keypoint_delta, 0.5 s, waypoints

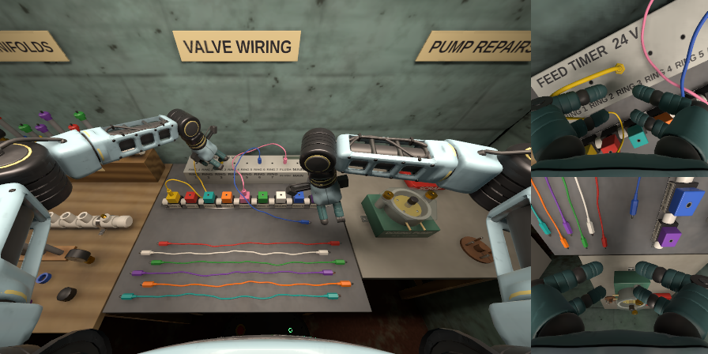R 177 432 262, 34 94 0, 0 0 100, 35, tips 19 -26 110, 19 25 109, -19 25 110, -19 -25 110. L -197 484 489, 13 96 26, 90 -1 -44, 27, tips 19 22 109, 19 -22 109, -19 -21 109, -19 22 109. Base. Head 0 49. Camera 588, 0 75 66, 100 0 0

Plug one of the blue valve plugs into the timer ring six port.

R500500500t500499500i500500500m500500500r500500500 L503506509494500502505499497t500498500i500502500m500502500r500498500 B500500500
